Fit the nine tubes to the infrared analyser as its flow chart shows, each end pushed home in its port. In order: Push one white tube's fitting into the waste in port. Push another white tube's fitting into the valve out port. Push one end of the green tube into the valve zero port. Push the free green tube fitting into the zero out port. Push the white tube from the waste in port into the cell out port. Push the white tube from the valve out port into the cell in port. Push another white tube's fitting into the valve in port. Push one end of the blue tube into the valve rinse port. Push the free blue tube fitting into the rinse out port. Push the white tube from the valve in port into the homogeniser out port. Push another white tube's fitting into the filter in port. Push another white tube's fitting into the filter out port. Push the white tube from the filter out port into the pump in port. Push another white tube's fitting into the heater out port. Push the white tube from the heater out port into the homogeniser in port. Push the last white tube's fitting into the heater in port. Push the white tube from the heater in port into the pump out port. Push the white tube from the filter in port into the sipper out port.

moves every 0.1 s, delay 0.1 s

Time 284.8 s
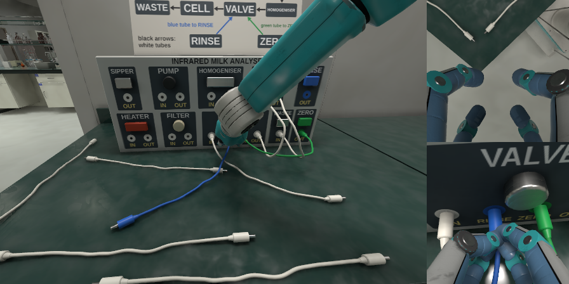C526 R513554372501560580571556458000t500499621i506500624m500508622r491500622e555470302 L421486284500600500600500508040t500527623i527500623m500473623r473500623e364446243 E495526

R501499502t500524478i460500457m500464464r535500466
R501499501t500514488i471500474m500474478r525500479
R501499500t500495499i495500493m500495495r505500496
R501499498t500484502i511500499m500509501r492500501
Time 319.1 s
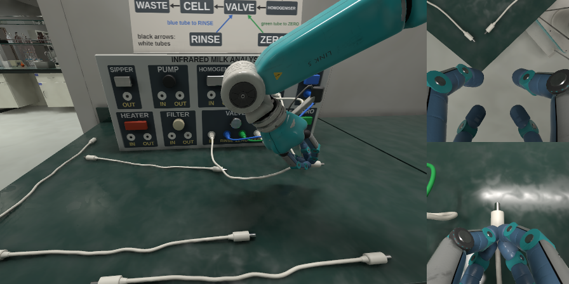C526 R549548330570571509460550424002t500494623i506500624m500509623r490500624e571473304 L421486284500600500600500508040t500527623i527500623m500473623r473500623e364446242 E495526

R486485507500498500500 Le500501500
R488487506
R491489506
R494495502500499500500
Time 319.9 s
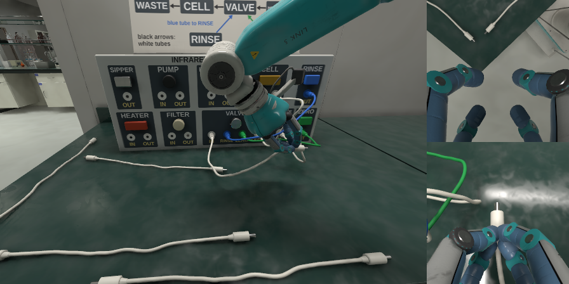C526 R542541334570571512462550422002t500494623i506500624m500509623r490500624e562468303 L421486284500600500600500508040t500527623i527500623m500473623r473500623e364446242 E495526

R496492502500493500500
R494489504501489499500
R492487505501487499500
R491486505501485499500
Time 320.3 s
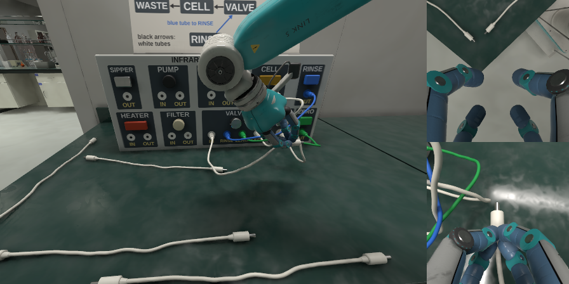C526 R540538336569570521473551418002t500494623i506500624m500509623r490500624e562465303 L421486284500600500600500508040t500527623i527500623m500473623r473500623e364446242 E495526

R491486505501485499500
R491486506501485498500
R491486506501485498500
R490487506501485499500
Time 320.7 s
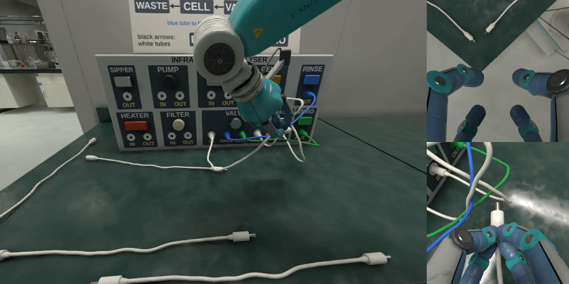C526 R536533339564568537493552415002t500494623i506500624m500509623r490500624e562460302 L421486284500600500600500508040t500527623i527500623m500473623r473500623e364446242 E495526

R490488507501485499500
R491488507501485499500
R491489507500485499500
R490490507501485499500
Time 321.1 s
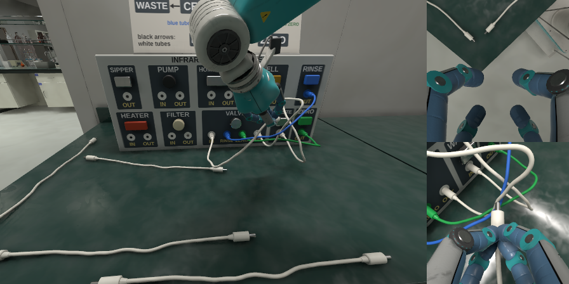C526 R531528344553566553516553417002t500494623i506500624m500509623r490500624e562454301 L421486284500600500600500508040t500527623i527500623m500473623r473500623e364446242 E495526

R490491508501485499500
R490492509501485499500
R490493509501485499500
R490494508501485499500
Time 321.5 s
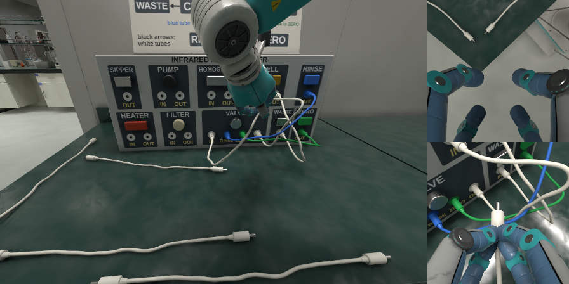C526 R526525348541565564536554423002t500494623i506500624m500509623r490500624e564451301 L421486284500600500600500508040t500527623i527500623m500473623r473500623e364446242 E495526

R491494508501485500500
R491494508500485500500
R491494509500485500500t500507497m500490495r511500495
R490495509501485500500t500508496i487500493m500488494r512500494
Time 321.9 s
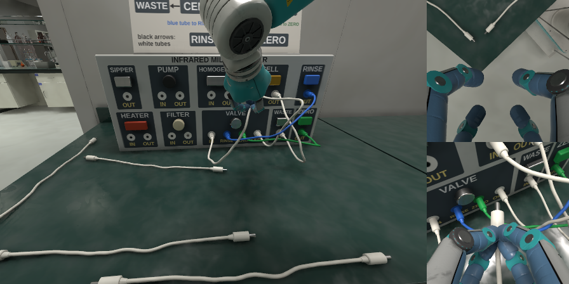C526 R522524352527564571550554432001t500494623i506500624m500509623r490500624e566450301 L421486284500600500600500508040t500527623i527500623m500473623r473500623e364446242 E495526

R490495509501485500500i486500492m500487493r513500493
R491495510500485500500t500510495i484500491m500486492r515500492
R491495511500485500500t500510494i483500490m500485491r516500491
R491496512500485500500t500511493i482500489m500483490r517500490
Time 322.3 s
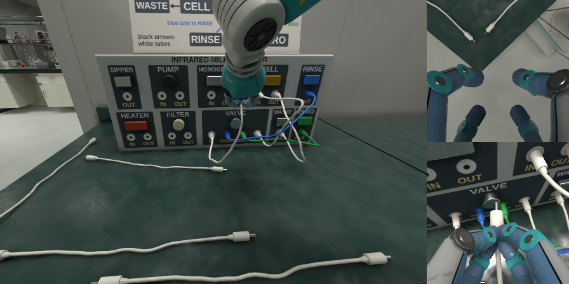C526 R517522357508564576566554448001t500495623i506500624m500509623r490500624e571448300 L421486284500600500600500508040t500527623i527500623m500473623r473500623e364446242 E495526

R491496514500486500500t500512493i481500488m500482489r518500489
R493498515501489501500t500513492i479500486m500481488r519500488
R496499514501493501500i478500485m500480487r520500487e501502500
R498500512t500514491i477500484m500479486r522500486
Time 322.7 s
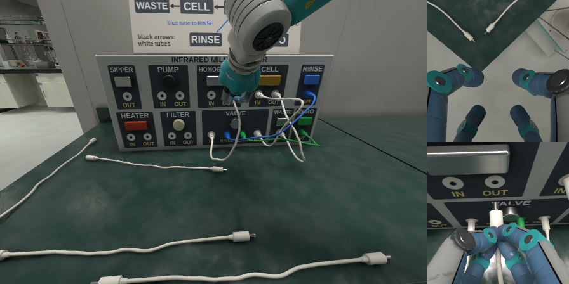C526 R513522364495563577574554460000t500495623i506500624m500509623r491500624e573449301 L421485284500600500600500508040t500527623i527500623m500473623r473500623e364446242 E495526

R499499509500499500500t500515490i476500483m500478485r523500485
R500499505t500516490i475500482m500477484r524500484
Rt500516489i474500481m500476483r525500483
Rt500517488i473500479m500475481r526500481
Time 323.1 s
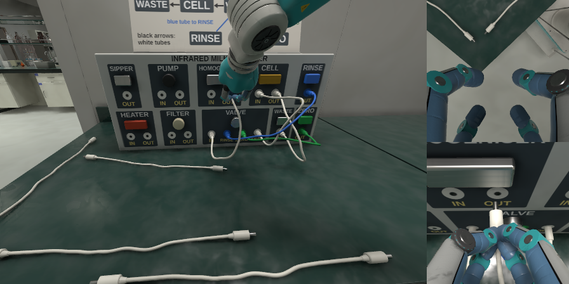C526 R513522367494564577574554461000t500496623i506500624m500508623r491500623e572449301 L421485284500600500600500508040t500527623i527500623m500473623r473500623e364445242 E495526

Ri472500478m500474480r527500480
Rt500518487i471500477m500473479r528500479
Ri470500476m500472479r529500478
R500497501498501500500t500519485i469500474m500471477r529500476
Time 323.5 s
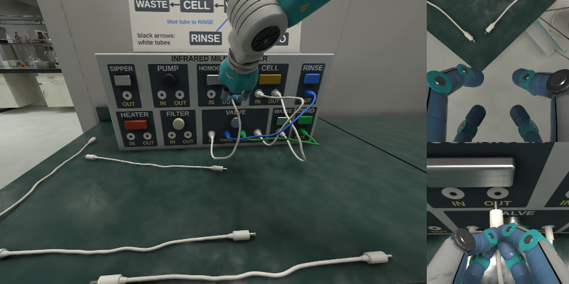C526 R513522367494564577574554461000t500496622i506500624m500508623r491500623e572449301 L421485284500600500600500508040t500527623i527500623m500473623r473500623e364445242 E495526

R500496502497503500500t500520485i468500473m500470476r530500475
R499496503497503500500i467500472m500469475r531500475
R499496503497503500500t500521484i467500471m500469474r531500474
R499496503
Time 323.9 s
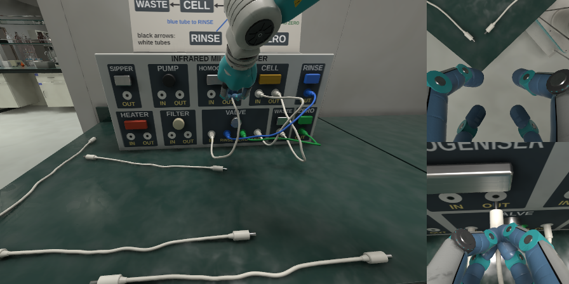C526 R513521368498567574572552455000t500497622i506500624m500508623r491500623e571449301 L421485284500600500600500508040t500527623i527500623m500473623r473500623e364445242 E495526

R500497502
R500498501
R500498501
hold
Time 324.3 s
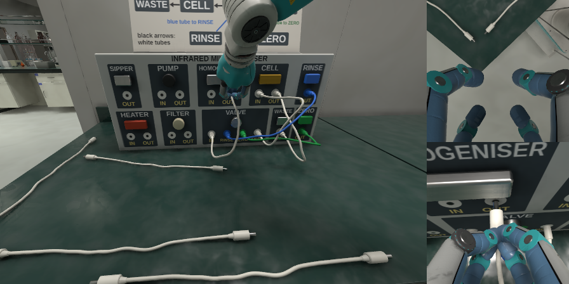C526 R513521370498567574572552454000t500497622i506500624m500508623r491500623e570450301 L421485284500600500600500508040t500527623i527500623m500473623r473500623e364445242 E495526

R500498501
hold
R500498501
R500498501
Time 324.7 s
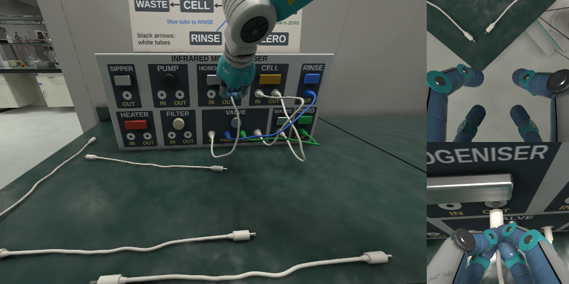C526 R513521370498567574572552454000t500497622i506500624m500508623r491500623e570450301 L421485284500600500600500508040t500527623i527500623m500473623r473500623e364445242 E495526

R500498501
R500498502
R499498502
R499498502
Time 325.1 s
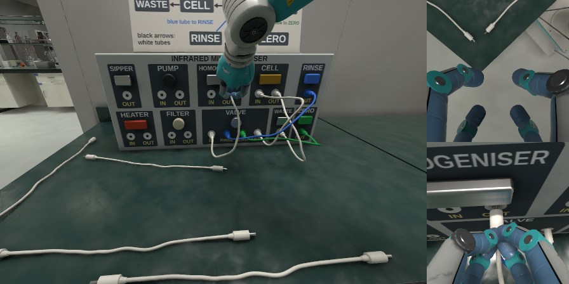C526 R513521371498567574572552454000t500497622i506500624m500508623r491500623e570450301 L421485284500600500600500508040t500527623i527500623m500473623r473500623e364445242 E495526

R500498503
R500498502
R500498501
R499498502
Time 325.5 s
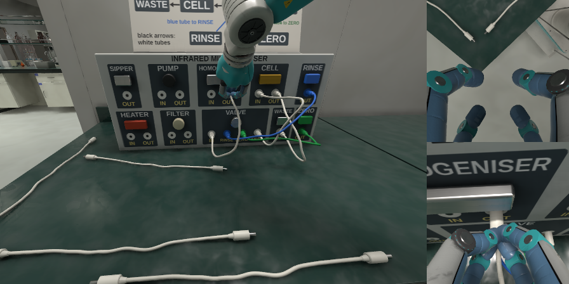C526 R513521372498567574572552454000t500497622i506500624m500508623r491500623e569451301 L421485284500600500600500508040t500527623i527500623m500473623r473500623e364445242 E495526

R499497502
Rt500523481i464500466m500466469r534500469
Rt500525478i462500461m500463464r537500464
R499497502t500527475i460500456m500461459r539500459
hold
Rt500527476i460500457m500462460r539500460
R499497501t500519484i469500470m500469472r531500472
R499497500t500501496i491500490m500490491r511500491
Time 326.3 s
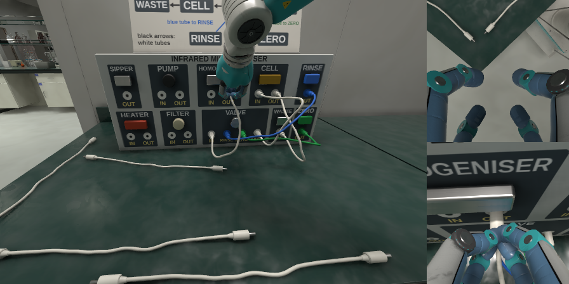C526 R512521373498568574572552454000t500497622i506500624m500508623r491500623e569451301 L421485284500600500600500508040t500527623i527500623m500473623r473500623e364446242 E495526

R500497498t500487501i510500499m500507499r493500499
R500496495t500486502i512500500m500510500r491500500
R500492488m500511502r490500501
R502488482m500509502r494500501
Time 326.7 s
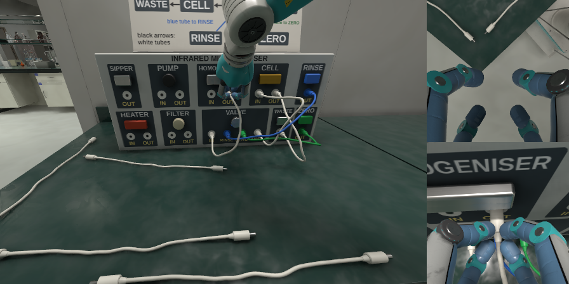C526 R513521371498567574572552454016t500485623i514500622m500514622r485500622e569451301 L421485284500600500600500508040t500527623i527500623m500473623r473500623e364445242 E495526

R508484477500499499500m500503501r498500501e513480494
R515481472500498499500m500499500
R523480470501498500500r501500500
R526482470501498501500
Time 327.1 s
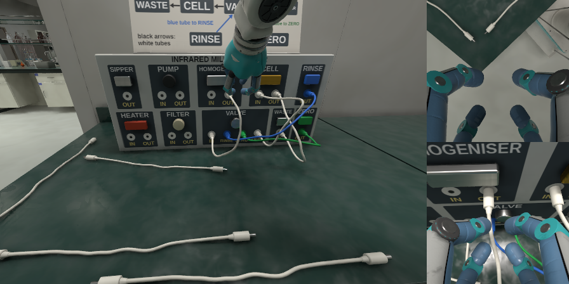C526 R519513359496567574574552457023t500482623i518500623m500518623r482500623e579441298 L421485284500600500600500508040t500527623i527500623m500473623r473500623e364446242 E495526

R528484473500498500500
R527484475499497500500e531482484
R528484476498498500500
R529484477497500499500
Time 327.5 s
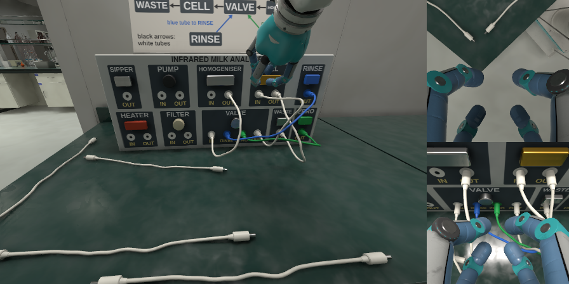C526 R531507348493567574575552459022t500482623i518500623m500518623r482500623e594434291 L421485284500600500600500508040t500527623i527500623m500473623r473500623e364446242 E495526

R531484479496500499500
R531484481495500500500
R532485482495500500500e531490474
R533486483496500499500
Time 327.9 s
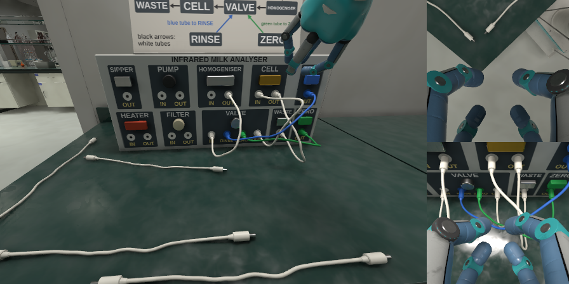C526 R543502340494571570575550456022t500482623i518500623m500518623r482500623e605430283 L421486284500600500600500508040t500527623i527500623m500473623r473500623e364446242 E495526

R534486484496501499500
R536486486495501499500
R539486487495500500500e532501465
R540486486496500500500
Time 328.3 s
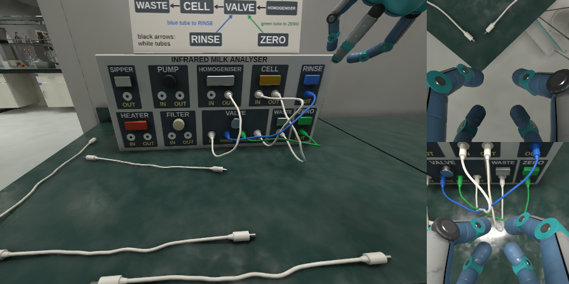C526 R558496334495576565575546452022t500482623i518500623m500518623r482500623e619429270 L421485284500600500600500508040t500527623i527500623m500473623r473500623e364446242 E495526

R539486487496500499500
R539487490496500499500
R537488493496500500500
R533489495497500500500
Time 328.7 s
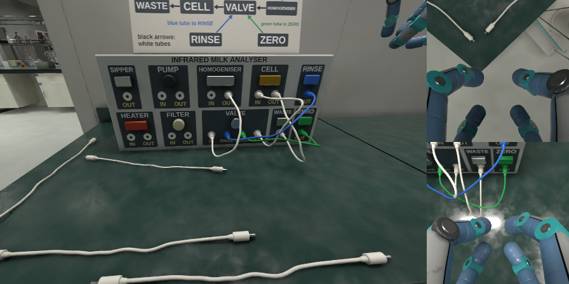C526 R576491329495580560575543450022t500482623i518500623m500518623r482500623e632433254 L421486284500600500600500508040t500527623i527500623m500473623r473500623e364446242 E495526

R525491496498500499500
R517494497498500499500
R508496499
hold
